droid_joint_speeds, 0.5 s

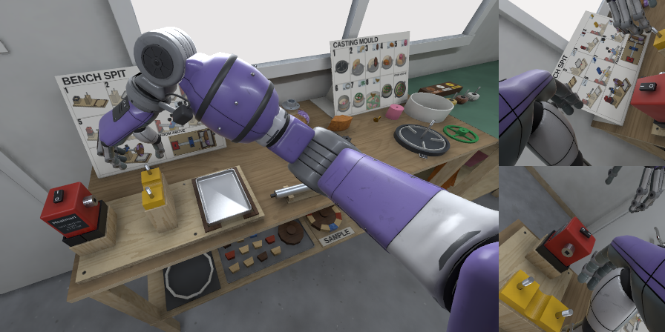R joints 89 12 -47 91 67 -84 -34, 536 65 201, 25 0 -97, 0 100 0, 56, tips 15 11 125, 21 83 126, 4 82 125, -12 80 121. L joints 64 87 -30 117 85 -44 -16, 515 331 252, 41 9 -91, -71 65 -26, 89, tips 15 5 124, 21 -98 126, 4 -99 125, -13 -99 122. Torso joints 429. Base. Head -22 45. Camera 162 -30 493, 65 -26 -71, -37 -93 0

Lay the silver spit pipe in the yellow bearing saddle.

[0.00, 0.00, 0.00, 0.00, 0.00, 0.00, 0.00, 0.00, 0.000, -0.037, -0.006, 0.003, 0.033, -0.006, 0.006, 0.043, -0.002, 0.004, -0.071, -0.107, 0.00, 0.00, 0.00, 0.00, 0.00, 0.00, 0.00, 0.07, 0.000, 0.000, 0.000, 0.000, 0.000, 0.000, 0.000, 0.000, 0.000, 0.000, 0.000, 0.000, 0.000, 0.000, 0.000, 0.000, 0.00, 0.00]
